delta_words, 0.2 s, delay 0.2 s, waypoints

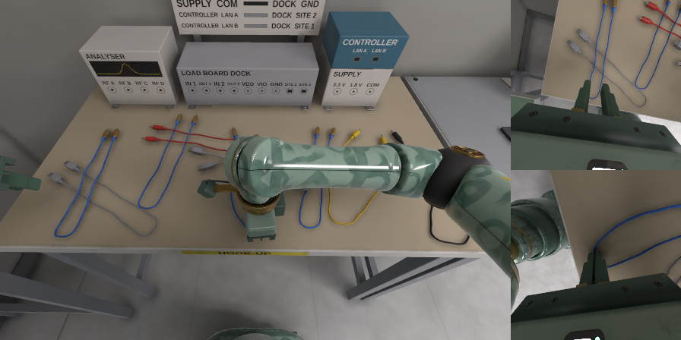R 5 459 192, 0 100 -1, -9 1 100, 2. L -403 341 223, 0 92 40, 100 0 1, 20. Base. Head 0 54. Camera 472, 0 80 59, 100 0 0

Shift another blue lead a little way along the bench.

R up 5 tipaway 0 close 1 L left 1 B500500500 E500499
